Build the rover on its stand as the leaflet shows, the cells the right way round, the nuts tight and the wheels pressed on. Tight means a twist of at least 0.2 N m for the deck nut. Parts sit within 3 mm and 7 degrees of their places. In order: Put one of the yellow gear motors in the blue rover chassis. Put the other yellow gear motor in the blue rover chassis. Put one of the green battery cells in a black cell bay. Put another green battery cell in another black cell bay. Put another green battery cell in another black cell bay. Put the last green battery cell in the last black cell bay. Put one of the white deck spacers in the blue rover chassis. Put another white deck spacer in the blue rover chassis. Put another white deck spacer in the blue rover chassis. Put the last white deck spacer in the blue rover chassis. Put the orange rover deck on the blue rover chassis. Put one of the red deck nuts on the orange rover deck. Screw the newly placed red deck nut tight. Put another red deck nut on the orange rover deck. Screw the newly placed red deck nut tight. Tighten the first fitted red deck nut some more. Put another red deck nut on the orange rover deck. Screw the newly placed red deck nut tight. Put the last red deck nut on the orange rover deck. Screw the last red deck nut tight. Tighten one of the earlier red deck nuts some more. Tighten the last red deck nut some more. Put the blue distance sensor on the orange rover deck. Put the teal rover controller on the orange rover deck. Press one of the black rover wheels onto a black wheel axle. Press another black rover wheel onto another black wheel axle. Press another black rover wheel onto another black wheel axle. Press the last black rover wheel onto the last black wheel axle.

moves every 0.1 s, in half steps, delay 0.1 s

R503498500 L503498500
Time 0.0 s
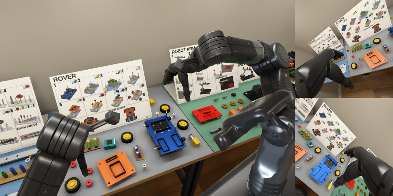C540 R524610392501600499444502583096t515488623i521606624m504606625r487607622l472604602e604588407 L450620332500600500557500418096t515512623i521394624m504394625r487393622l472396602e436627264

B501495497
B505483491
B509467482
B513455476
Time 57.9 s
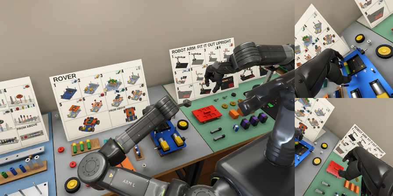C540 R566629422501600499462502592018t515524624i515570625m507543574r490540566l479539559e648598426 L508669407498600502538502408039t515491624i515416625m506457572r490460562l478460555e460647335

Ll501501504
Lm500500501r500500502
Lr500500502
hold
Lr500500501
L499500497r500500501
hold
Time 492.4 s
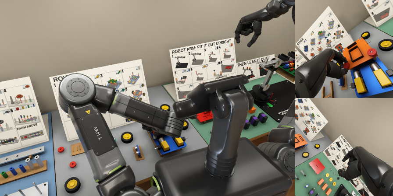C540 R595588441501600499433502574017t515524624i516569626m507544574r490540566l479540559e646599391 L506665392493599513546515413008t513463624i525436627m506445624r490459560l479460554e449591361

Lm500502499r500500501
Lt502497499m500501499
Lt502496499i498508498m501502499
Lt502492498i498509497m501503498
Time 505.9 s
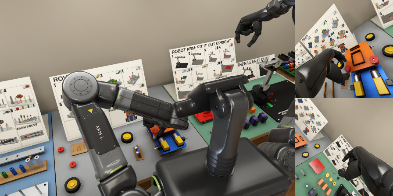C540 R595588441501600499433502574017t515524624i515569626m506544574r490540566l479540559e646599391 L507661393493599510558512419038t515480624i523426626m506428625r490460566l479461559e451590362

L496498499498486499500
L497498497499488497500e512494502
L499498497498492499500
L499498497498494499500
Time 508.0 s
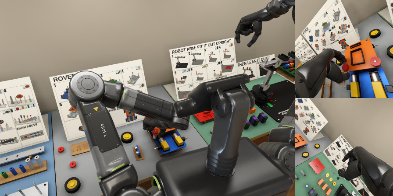C540 R595588441501600499433502574017t515524624i516570626m507544574r490540566l479540559e646598391 L506665393493600506567509426038t515480624i523427626m506427625r490460566l478461559e454592365

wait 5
L500498496t500494500i500506500m500506500
L501498496t500488500i500512500m500511500
Lt500488500i500513500m500512500
L503498497t500489500i500512499m500511499
L504500495t500496500m500506499
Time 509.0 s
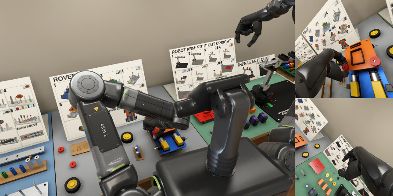C540 R595588441501600499433502574017t515524624i516570626m507544574r490540566l479540559e646598391 L507665393493600506567509427018t515470625i524437626m506437626r490460566l478461559e454592365

Lt500496500i500503500m500502500
L504502495t501494498i499504499m500504499
Lt502481493i497511496m500510495r500499498l500499498
Lt503476490i497516494m499515493r500500497l501500497
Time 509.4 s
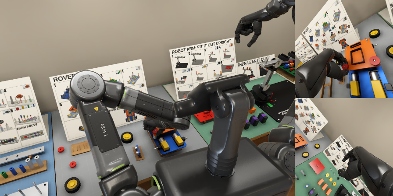C540 R595588441501600499433502574017t515524624i516569626m507544574r490540566l479540559e646598391 L507665393493600506567509427011t515465624i525439626m506440626r490460566l479461559e455591365

Lt503481492i497514495m499512494l501499497
Lt504481493r500500497l501499498
L504500500t504482493m501510496r500500497l501499498
Lr500500497l500500498
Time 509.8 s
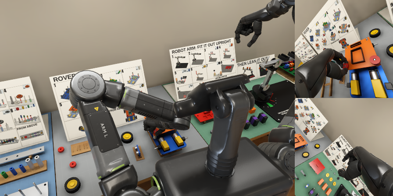C540 R595588441501600499433502574017t515524624i516570626m507544574r490540566l479540559e646598391 L507665392493600506567509427005t514462623i526438626m504445623r490460562l479460556e455591365

Lt503484494r500500497l500500498
Lt503486495i496516495m500505498r500500497l500500498
Lt502487496i496516495m500499500l500499498
Lt502489496i496515495m501493503r500499498l500499498
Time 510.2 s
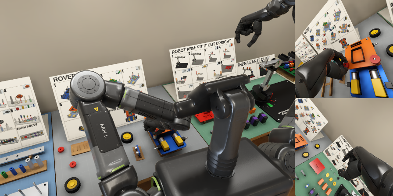C540 R595588441501600499433501574017t515524624i515569626m506544574r490540566l479540559e646598391 L507665392492600506567510427000t515461622i526436627m505455619r490460559l479460553e455591365

Lt501491497i496514496m501488507l500499498
Lt501492497i496513496m501486508
Lt498516500i501491500m500503495r500501500l501500500
Lt499517500i501493500m500504495
Lt499518500m500505494l501500501
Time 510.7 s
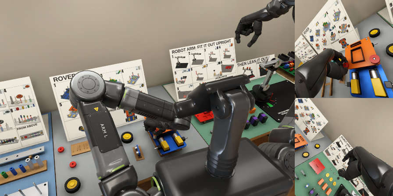C540 R595588441501600499433502574017t515524624i515569626m506544574r490540566l479540559e646598391 L507665392493600506567509426005t515466623i526434627m505456615r491459557l479459551e455591365

Lt499512500i501491500m501505494
Lt499504501i499495500m500502496
Lt499500501i497497499m500500498r500499500
Li496500499m500498500
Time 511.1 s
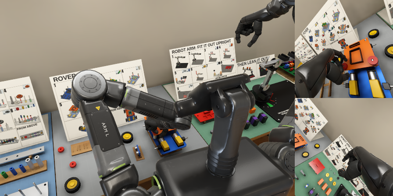C540 R595588441501600499433502574017t515524624i516570626m507544574r490540566l479540559e647598391 L508665393493600506567509426022t513481623i526425627m505462608r491460557l479459552e456591366

Lm500498501
Lt500500501i498500499m500499501
Li498499500
hold
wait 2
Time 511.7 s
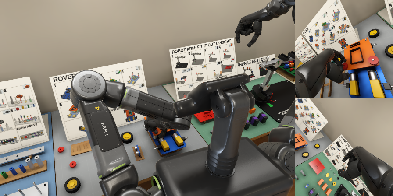C540 R595588441501600499433502574017t515524624i515569626m506544574r490540566l479540559e646598391 L508665393493600506567509426022t513479625i521425626m505460610r491459557l479459552e455591366

L498496499
L498494499
L496488499
L496484500
L494484500
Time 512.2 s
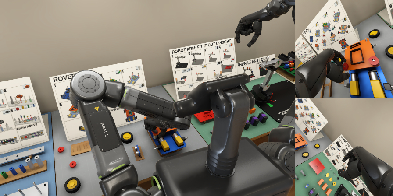C540 R595588441501600499433502574017t515524624i515569626m506544574r490540566l479540559e646598391 L507664393493600506567509426022t513479625i521425626m505460610r491459557l479459552e455591365

L494486500
L496488499
L499490497
hold
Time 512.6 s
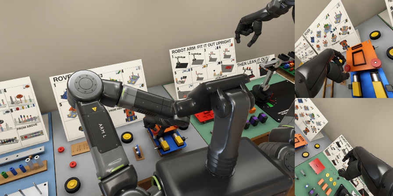C540 R595588441501600499433502574017t515524624i515569626m506544574r490540566l479540559e646598391 L507662393493600506567509426022t513479625i521425626m505460610r491459557l479459552e454590364

hold
hold
Li500502500m499488509
hold
Lm500488508
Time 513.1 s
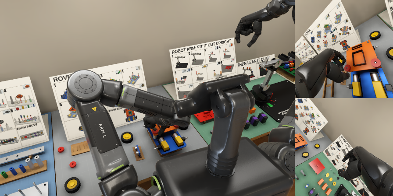C540 R595588441501600499433502574017t515524624i515569626m506544574r490540566l479540559e646598391 L507661393493600506567509426024t513479625i521426626m505454614r491459557l479459552e454590364

Lm500487507
Lm500487506
Lm499488505
Lm499489502
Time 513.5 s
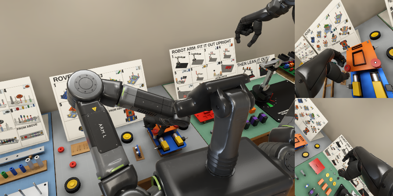C540 R595588441501600499433502574017t515524624i515569626m506544574r490540566l479540559e646598391 L507661393493600506567509426032t513479625i521427626m505438624r491459557l479459552e454590364

Lm500490501
hold
hold
hold
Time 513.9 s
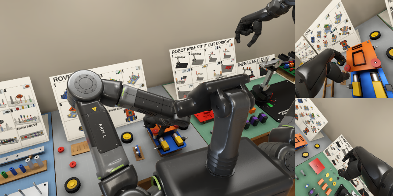C540 R595588441501600499433502574017t515524624i515569626m506544574r490540566l479540559e646598391 L507661393493600506567509426038t513479625i521427626m504427625r491459557l479459552e454590364

L498500499
L498502499
L498508499
L501510498
L499512497
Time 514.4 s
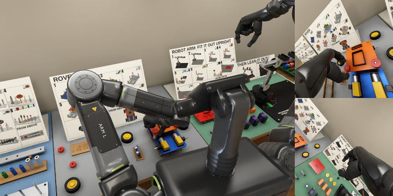C540 R595588441501600499433502574017t515524624i515569626m506544574r490540566l479540559e646598391 L507662393493600506567509426038t513479625i521427626m504427625r491459557l479459552e454590364

L499510497
L499508497
L499506497
hold
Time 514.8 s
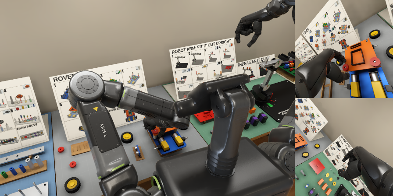C540 R595588441501600499433502574017t515524624i515569626m506544574r490540566l479540559e646598391 L507664393493600506567509426038t513479625i521427626m504427625r491459557l479459552e454592365

L499502497
hold
hold
hold
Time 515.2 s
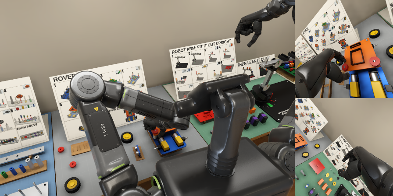C540 R595588441501600499433502574017t515524624i516570626m507544574r490540566l479540559e646598391 L507665393493600506567509426038t513479625i521427626m504427625r491459558l479459552e454592365

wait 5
L500496500
hold
L501496498
hold
hold
hold
Lt502484500i500508500m499508501
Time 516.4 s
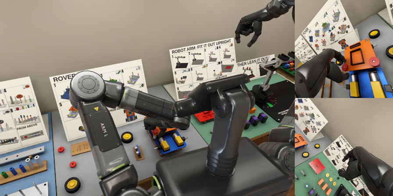C540 R595588441501600499433502574017t515524624i515569626m506544574r490540566l479540559e646598391 L507665394493600506567509426038t513479625i521427626m504427625r491459557l479459552e455592365

hold
Lt502484500i500509500m500509501
Lt501488499i500507499m500507499
L498500499t501489498
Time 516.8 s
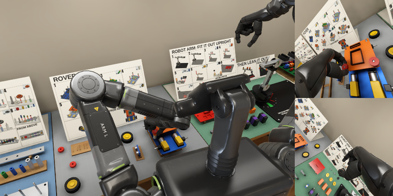C540 R595588441501600499433501574017t515524624i516569626m507544574r490540566l479540559e646598391 L507664393493600506567509426017t514467625i521435626m504435626r491459558l479459552e455592365

hold
Lt502489497
Lt502488496i499502500
Lt502490497
Lt502491497
hold
Lt502492498
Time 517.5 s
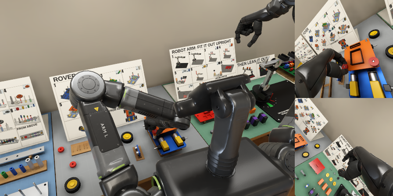C540 R595588441501600499433502574017t515524624i516570626m507544574r490540566l479540559e646598391 L508665393493600506567509426013t514465625i521438626m503436626r491459558l479459552e455592365

Li500502499
L498500499t502490498
L500500500t501491498
L501500498t502489497
Lt502486496
L500500496502502501500i500503499m501504499
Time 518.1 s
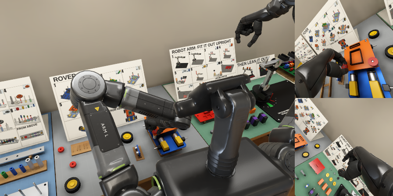C540 R595588441501600499433502574017t515524624i515569626m507544574r490540566l479540559e646598391 L508664393493600506567509426011t515463625i521438625m503436626r491459558l479459552e455592366

L498500495502506501500t500490497i500502500
L498500495500514500500t499493498m502506499
L495502496500520500500t497496498i499502500m502507498
L495502496500526500500t497497499
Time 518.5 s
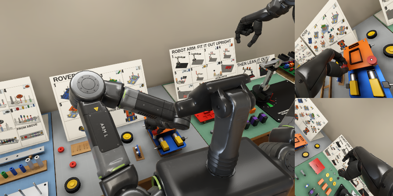C540 R595588441501600499433502574017t515524624i516569626m507544574r490540566l479540559e646598391 L508664393493600507562510422009t517461625i522438626m504436627r491459558l479459552e454592365

L497500497500526500500t496497498m500508496
L497498497500526500500t495496498i499502499m500510495e477500482
L497500497501520498500t494494498m500511495
L497500497500514500500t493491497i499502498m500512494
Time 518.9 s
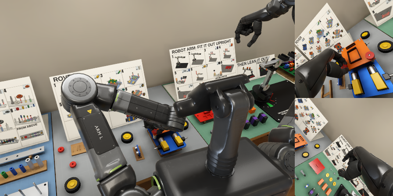C540 R595588441501600499433502574017t515524624i515569626m506544574r490540566l479540559e646599391 L508665393495600508550510414009t517463624i521439626m504438626r491459557l479459552e449592362

L497498497t493489497i500502499m500511495
Lm501509496
Lt499487497m502507498
Lt501487496i500502500m503505499
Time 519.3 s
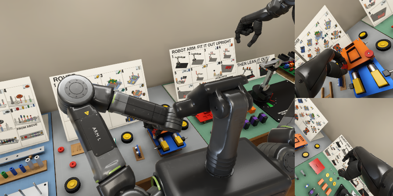C540 R595588441501600499433501574017t515524624i515569626m507544574r490540566l479540559e646599391 L508665393495600508545509411010t511464625i521438625m503439625r491459557l479459552e447592361

Lt503483495i500503501
Lt503483494i500504500
Lt503483494i500505500
Lt503483494i499507498m500508497
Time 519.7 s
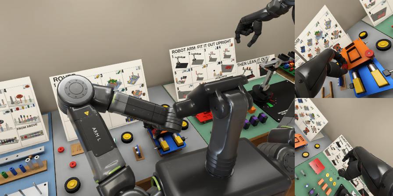C540 R595588441501600499433502574017t515524624i515569626m506544574r490540566l479540559e646599391 L508665393495600508545509411010t512463625i522438627m505438626r491459557l479459552e447592361

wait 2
Lt503484494i500503498m498504499
Lt505477490m498506498
Lt506472487i499504498m498509497
Lt507469484i499506498m501511495
Lt505469484m503512495
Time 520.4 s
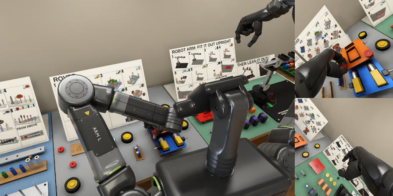C540 R595588441501600499433501574017t515524624i515569626m507544574r490540566l479540559e646599391 L508665393495600508544509411008t515460624i522438625m502437627r491459558l479459552e448592361

Li498509498m504513494
Lt495478489m503513494
L494500498500500500500t489488495m503514494
Lt486500501i501505499m501514493
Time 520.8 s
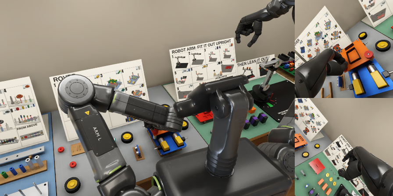C540 R595588441501600499433502574017t515524624i515569626m506544574r490540566l479540559e646599391 L508664394495600508544510411000t525443617i520438626m504439626r491459557l479459552e447592361

Lt481510503i501504499
Lt479519505i501503499
L497500490t478527505
hold
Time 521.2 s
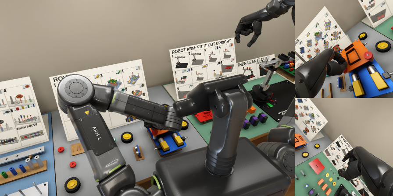C540 R595588442501600499433502574017t515524624i515569626m506544574r490540566l479540559e646599391 L508664394495599509544510411000t520446619i520439626m505440625r491459557l479459552e447592361

Lt497498499i501500500m498497502
L501510492t504490498
L501508496t509480495m498488506
L501508498t512478493i500502500m498486506
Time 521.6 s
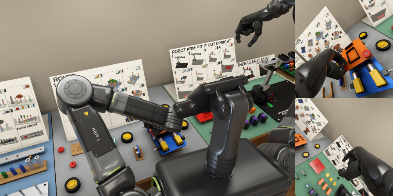C540 R595587440501600499433501574017t515524624i515569626m507544574r490540566l479540559e646599391 L508664393495600508544510411004t505463623i521440625m505449620r491459557l479459552e447592361

L500510500501502498500t515478492i500503500m499486506
L499510502501508498500t513481493i499504499m500486505
L497510503501514498500t515480491i499507498m501487505
L496510505498522499500t514480490i498509497m502491504
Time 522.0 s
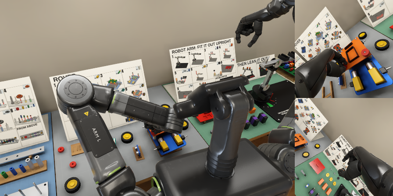C540 R595588440501600499433501574017t515524624i515569626m506544574r490540566l479540559e646599391 L508663391495599509543510410000t510454622i522438626m504441623r491459557l479459552e447592360

L495510507498526499500i498510497m502495504
L495510507498528499500t511481490m501500503
L495510502499526497500t499491494i499509496m501501502
L496510500499520497500t491500499i500504498m500500502
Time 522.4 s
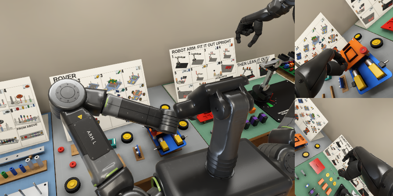C540 R595588441501600499433501574017t515524624i515569626m506544574r490540566l479540559e646599391 L508663392496599509528510405000t523447620i520439626m505443622r491459557l479459552e442594358

L497510497499514497500t488504501i501503499m499497503e485506490
L500508496498508499500t486507503i501502500m498494504
Lt483512504m498490505
Lt481516505m498486506
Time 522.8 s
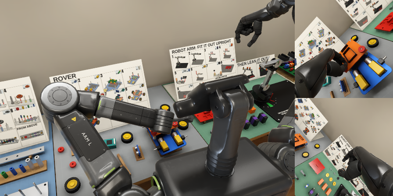C540 R595587441501600499433501574017t515524624i515569626m506544574r490540566l479540559e646598391 L508663393498599510518510402000t521447619i521437626m504447622r491459557l479459552e438594355

Lt479520504m500486506
Lt476524504m502486506
Lt473529503
hold
hold
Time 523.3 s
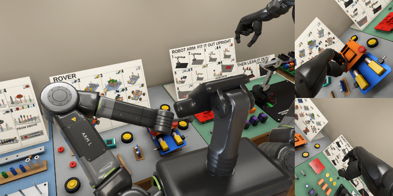C540 R595588441501600499433502574017t515524624i515569626m506544574r490540566l479540559e646599391 L508663393498600510518510402000t521447619i521437626m504447622r491459557l479459552e438594355

L498514495t498494499m499500501
Lt509480497m498503501
Lm498506501
Lt506488497m499506501
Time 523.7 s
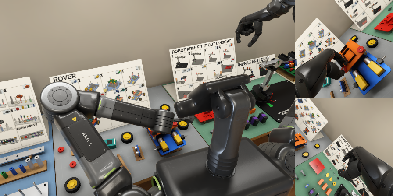C540 R595588441501600499433501574017t515524624i515569626m507544574r490540566l479540559e646599391 L508663392498599510518510402005t501460622i521440625m504440624r491459557l479459552e438594355

Lt512482494m500506501
L500508496t515477491m501504501
L500508496m502501502
L500506500m502495504
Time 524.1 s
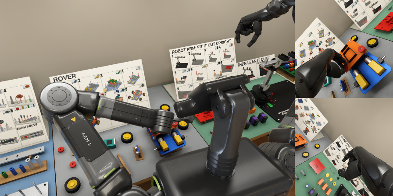C540 R595588441501600499433501574017t515524624i515569626m506544574r490540566l479540559e646598391 L508663392497599510518510402000t506457622i521440626m503446623r491459557l479459552e438594355

Lm503491504
L501506503
L501504503
L500504504
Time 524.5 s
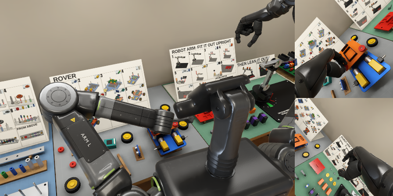C540 R595587441501600499433501574017t515524624i515569626m506544574r490540566l479540559e646599391 L508663391498600509518510402000t510454621i521439626m506442625r491459557l479459552e438594354

L500502504m497498500
L500500504m497496501
L498500506m497494502
L497500501m497494503
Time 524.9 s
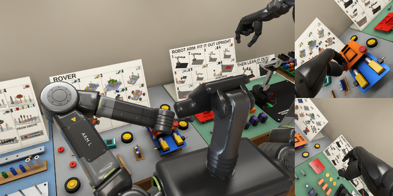C540 R595588441501600499433501574017t515524624i515569626m506544574r490540566l479540559e646599391 L509662392498600509518509402000t516444618i521438626m504442624r491459557l479459552e439593355

L496500499m498493504
L495500496m499494504
Lm502494503
Lm503495503
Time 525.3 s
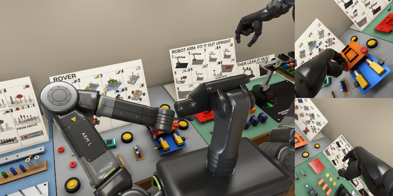C540 R595588441501600499433502574017t515524624i515569626m506544574r490540566l479540559e646598391 L509662392498600509518509402000t515443617i522437626m502440625r491459557l479459552e438593354

Lm503496503
Lm503497503
L501502498
Lm500498502
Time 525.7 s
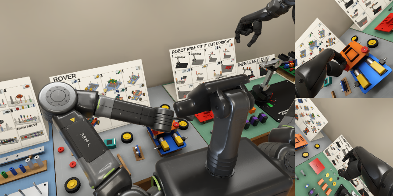C540 R595588441501600499433502574017t515524624i515569626m506544574r490540566l479540559e646598391 L508662392498600509518510402000t516443617i522437626m505440626r491459557l479459552e438593354

Lm498499500
Lm497499499
Lm497500498
Lm497500499
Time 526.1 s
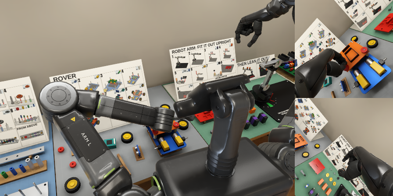C540 R595588441501600499433502574017t515524624i515569626m506544574r490540566l479540559e646599391 L508662392498600509518509402000t516443617i522437626m504440626r491459557l479459552e438593354

Lm499501500
Lm501501501
L499496497m503501502
L499494497m503501502
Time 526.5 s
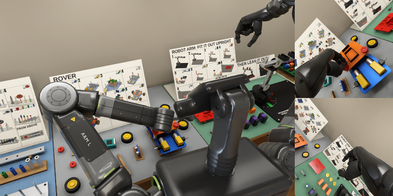C540 R595588441501600499433502574017t515524624i515569626m506544574r490540566l479540559e646598391 L508662392498600509518509402000t515442617i522437626m502441624r491459557l479459552e438593354

L499492497m503500502
L499490497
L499488497m500500499
Lm499500499
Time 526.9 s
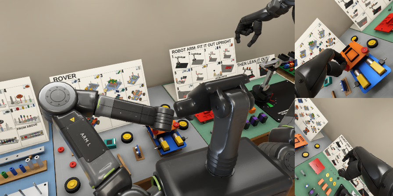C540 R595588441501600499433502574017t515524624i515569626m506544574r490540566l479540559e646598391 L508661392498600509518509402000t517443617i522437626m506441627r491459557l479459552e438593354

Lm498500499
L501498498
hold
L499498497
